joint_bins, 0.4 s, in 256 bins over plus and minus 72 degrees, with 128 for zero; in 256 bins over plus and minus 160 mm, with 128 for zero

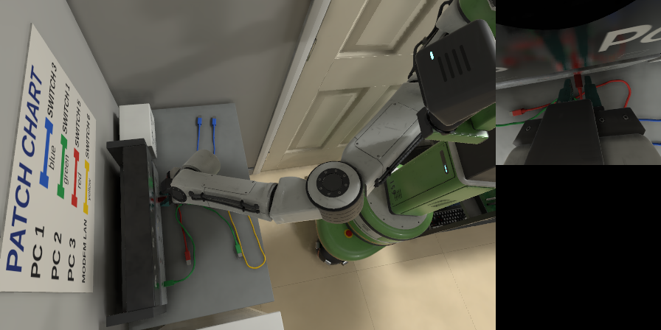R joints -55 77 114 68 -64 -38 -44, 935 198 57, 49 11 -86, 21 -98 0, 25. Torso joints 541. Base. Camera 779 457 919, -9 -41 -91, -99 -4 12

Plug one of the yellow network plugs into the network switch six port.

125 131 128 136 129 126 126 67 128 128 128 128
